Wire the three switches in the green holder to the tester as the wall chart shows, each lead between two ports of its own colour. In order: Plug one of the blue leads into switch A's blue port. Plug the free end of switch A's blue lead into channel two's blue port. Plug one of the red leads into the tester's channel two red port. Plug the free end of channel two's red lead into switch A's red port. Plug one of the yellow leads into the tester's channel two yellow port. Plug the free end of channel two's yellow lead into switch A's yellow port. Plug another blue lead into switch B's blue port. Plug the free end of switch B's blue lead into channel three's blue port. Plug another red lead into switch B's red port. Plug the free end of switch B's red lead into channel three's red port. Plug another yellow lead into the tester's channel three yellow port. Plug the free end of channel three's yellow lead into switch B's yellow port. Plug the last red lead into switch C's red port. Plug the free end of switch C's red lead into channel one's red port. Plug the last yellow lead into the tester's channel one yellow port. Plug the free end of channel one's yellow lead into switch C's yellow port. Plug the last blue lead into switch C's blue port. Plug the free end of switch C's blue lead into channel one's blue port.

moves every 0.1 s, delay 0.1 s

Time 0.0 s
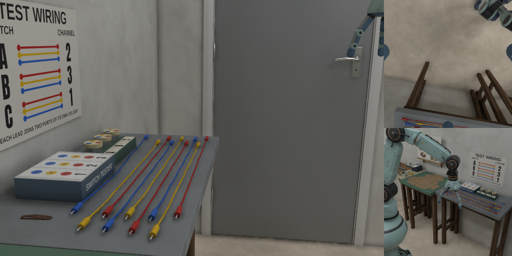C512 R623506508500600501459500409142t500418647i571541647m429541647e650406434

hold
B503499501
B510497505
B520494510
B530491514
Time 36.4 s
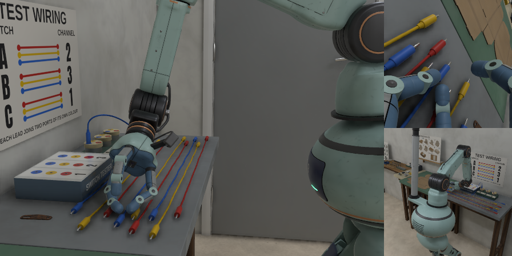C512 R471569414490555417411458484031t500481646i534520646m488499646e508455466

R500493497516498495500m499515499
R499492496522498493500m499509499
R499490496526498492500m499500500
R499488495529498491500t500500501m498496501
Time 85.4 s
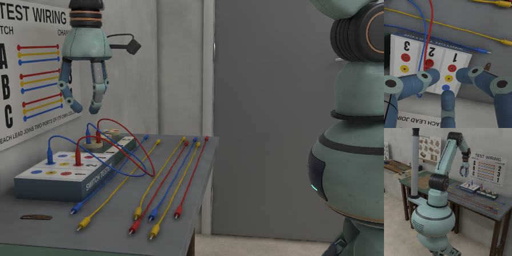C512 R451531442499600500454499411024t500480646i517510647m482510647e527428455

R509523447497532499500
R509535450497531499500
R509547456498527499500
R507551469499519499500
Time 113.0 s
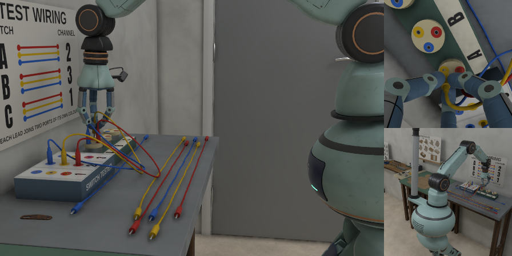C512 R440551497494600501537504407004t500487646i507504647m491506646e516443479

R498503498
R498503499
R498504498
R498505498
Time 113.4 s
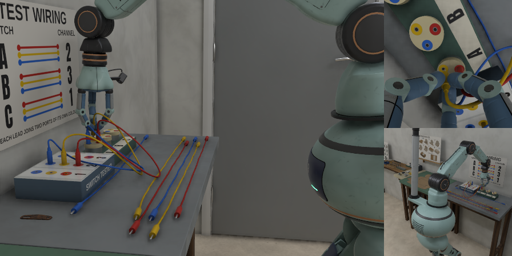C512 R439552496494600501537503407004t500487646i507504647m492506646e516444478

R498505499
R498506500
R498507500
R498507500
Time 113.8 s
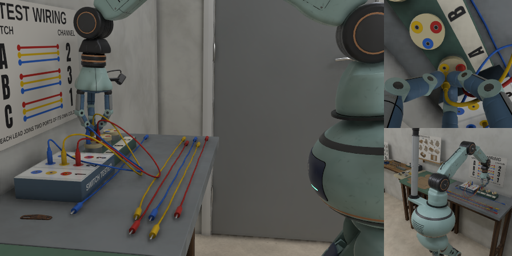C512 R438552495493600501537503407004t500487646i508502647m495507645e515445478

R498508501m514488490
R498510501
R498511500
R499513500
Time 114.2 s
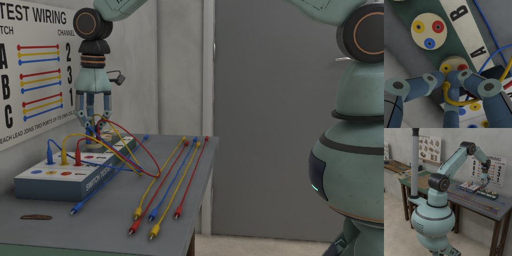C512 R438553496493600501537503407004t500487646i509501646m497508644e515446479

R500514499
Ri484496491m507491494
Rm508492494
R500499500500500500500
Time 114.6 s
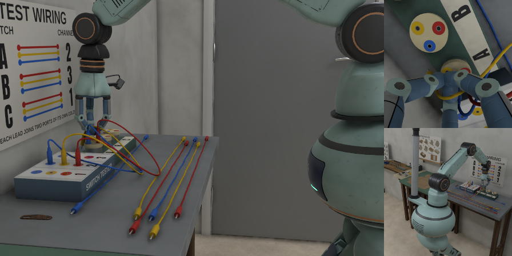C512 R437555496494600501537503407000t500489645i507497644m500504642e514447479

Ri483497490
R500500499m509491493
hold
hold
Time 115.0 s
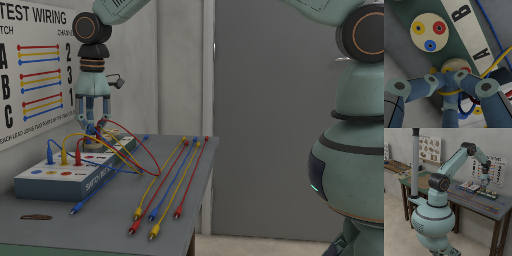C512 R437555496493600501537503407000t500489646i507497645m499504643e514447479

hold
R501504499
R502506499501499499500
R502506499
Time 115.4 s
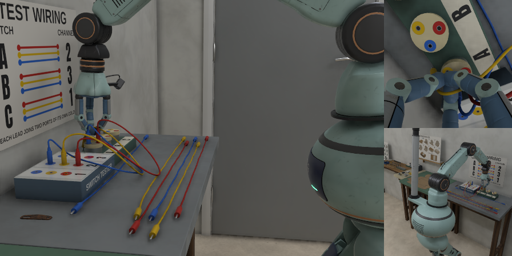C512 R437555496493600501537503407000t500489646i507497645m499504643e514447479

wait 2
R502503498
R502504498
R501506499
R501507499
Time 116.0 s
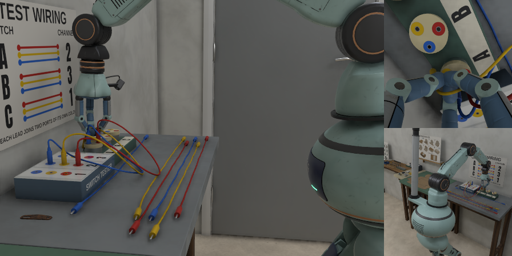C512 R437556496494600501537504407000t500489646i507497645m499504643e514448479

hold
R502505498
hold
hold
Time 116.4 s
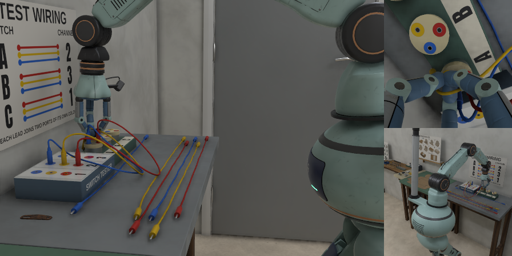C512 R437557496494600501537503407000t500489646i507497645m499503643e513448479

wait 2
R502499498
R502493498
R501485498
R500479500500500500500
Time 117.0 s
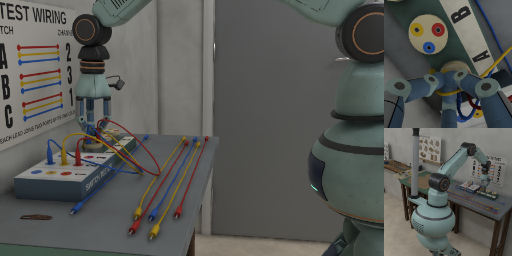C512 R438555496494600501537503407000t500489646i507497645m498503643e514447479

R500481500
R501487501
Rt500503501i496504502m497498504
R500498500
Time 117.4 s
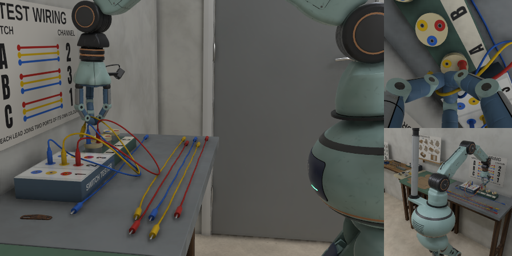C512 R438548496494600501537503407000t500489646i507498645m499504643e516444478

Ri495502501m499497502
Rt500506499i494499499m505496499
Rt500507499m507496498
Rt500507499
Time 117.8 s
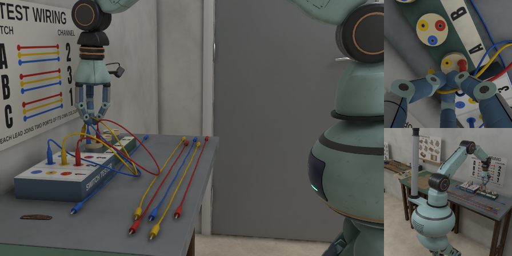C512 R438548496494600501537503407000t500490648i506501648m494504648e516444478

R508501497t500508498i494498498
R522504490t500506497i492497496m507495496
R524505488t500512494i485492491m514491491
R514504493t500517490i478488485m521487485
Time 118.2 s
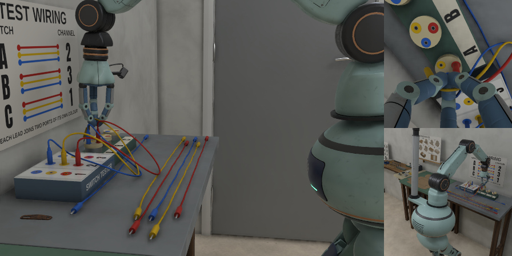C512 R442548494494600501537503407000t500492649i506503649m495504649e518440477

R504503497t500520489i477488484m525488483
hold
hold
Rt500519489
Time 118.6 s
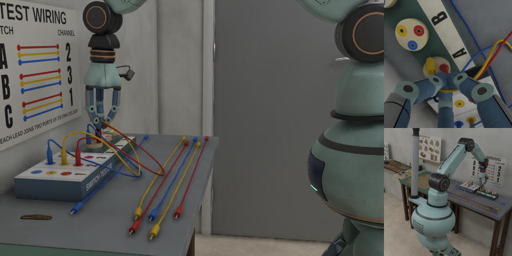C512 R445549492493600501537504407000t500492649i504501648m493500649e520438476

hold
R503502500
R504502501
R504502501
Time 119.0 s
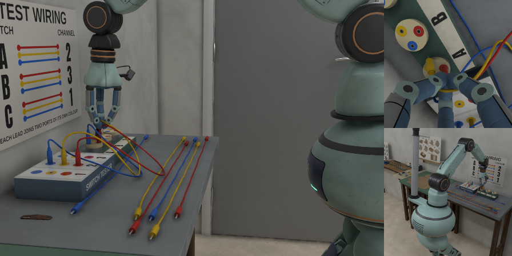C512 R445549493493600501537504407000t500492649i504501648m493500649e520438477

hold
hold
R503504500
R503506499
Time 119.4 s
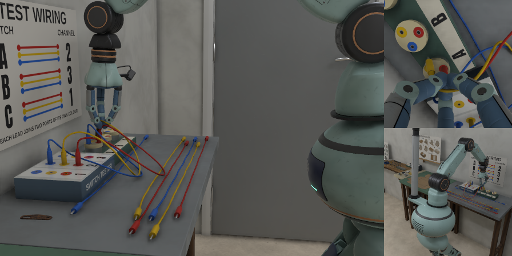C512 R445549493493600501537504407000t500492648i504501648m493500649e520438477

R502506499
R500507500
R499507501m525490484
R498507501
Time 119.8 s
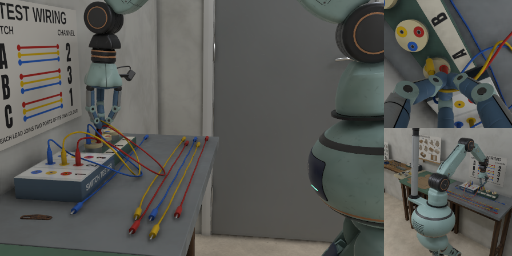C512 R445549493493600501537504407000t500492649i504501648m493500648e520438477

R496507501
R493505502
R488504505
R485503507
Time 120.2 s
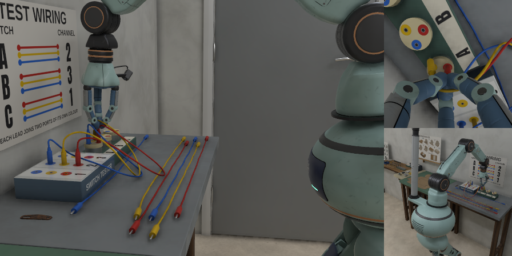C512 R443549494494600501537503407000t500492648i504502648m494500649e519440477

R486505507
R487508506
R489513505i477485483
R491516504
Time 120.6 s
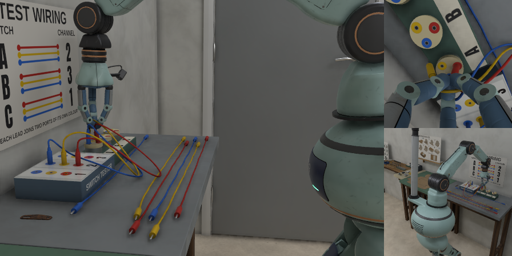C512 R439549495495600501537503407000t500495647i505506650m495504649e516444478

R492517503
hold
hold
Rt500514492i481486486m520488486
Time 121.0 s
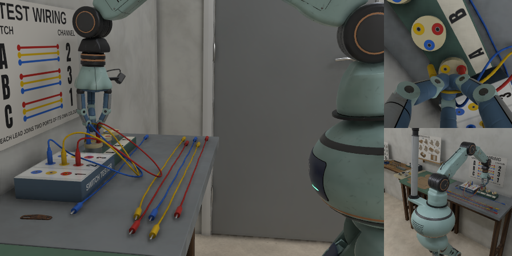C512 R438553496495600501537502407000t500494647i504504649m495503649e514446479

Rt500513493i482488487m519489487
Rt500515492i480487486m521488486
R501499500t500516491i478486484m523488484
R501499500t500517490i477486483m524487483
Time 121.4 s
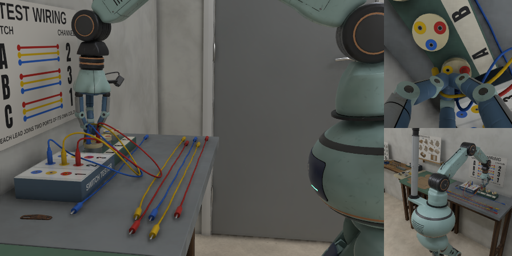C512 R437554496494600501537503407000t500494648i505504649m494502649e514447479

hold
hold
hold
hold
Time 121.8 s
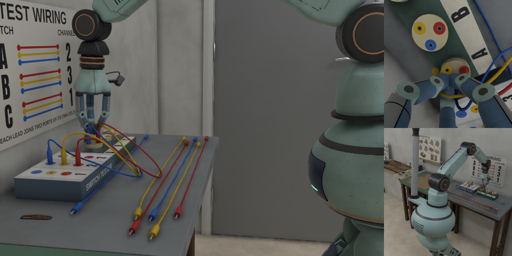C512 R438553496494600501537503407000t500494648i505504649m494502649e514447479

hold
hold
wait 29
R500492500
R500482499
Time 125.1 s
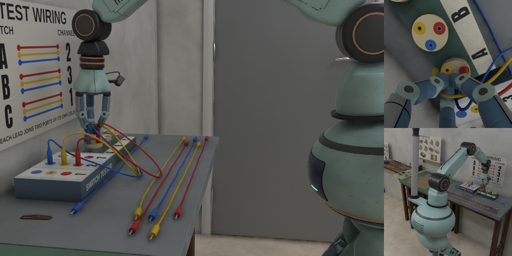C512 R438553496494600501537503407000t500494648i505504649m494502649e514447479

R499473500
R499468501
R499461502
R500458503
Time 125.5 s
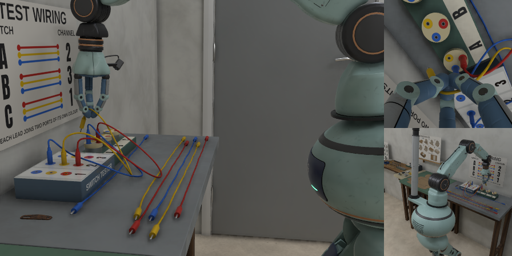C512 R437541496494600501537503407000t500494648i505504649m494502649e517442478

R506458508501502500500
R513462514502503500500
R521476522504505499500
R527490529505507499500
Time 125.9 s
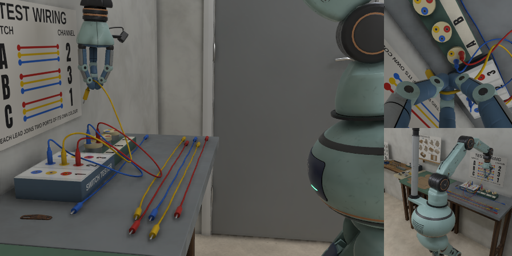C512 R441524501494600504534506406000t500494648i505504649m494502649e524434478

R530497533505508499500
R530499534506508500500
R530501535507509500500
R529503535506509499500
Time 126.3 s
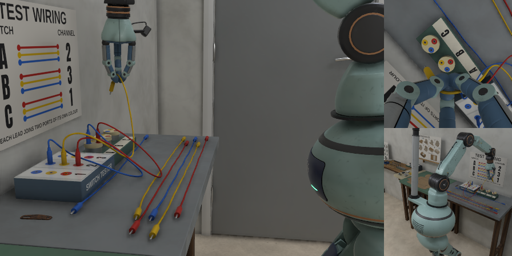C512 R454522516495599513523514404000t500494647i504504649m494502649e532426480

R530506535506509499500
R532509534507510500500
R530512532508510500500
R527516531508510499500
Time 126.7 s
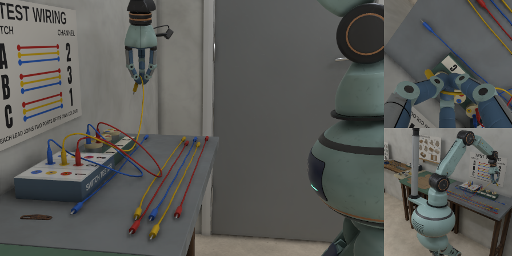C512 R468525531498597522508523403000t500494647i504504649m494502649e537423483

R523524528507510499500
R520531524507510500500
R517537518507509500500
R512541511506508500500
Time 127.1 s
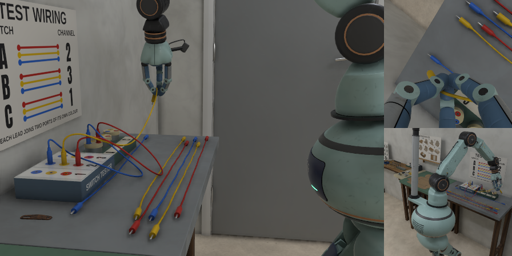C512 R478536543502595532494532406000t500494647i504504649m494502649e537424487

R505544505505506500500
R501544501503504500500
R499540496
R499533493
